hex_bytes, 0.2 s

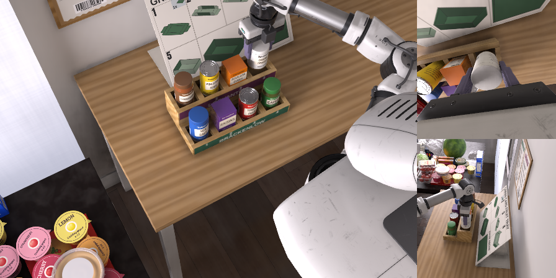R 138 1085 870, 0 100 0, 88 0 47, 55. Base. Camera 2067, 0 88 48, 100 0 0

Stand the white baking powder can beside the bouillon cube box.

7F18088158008008008AF800800800
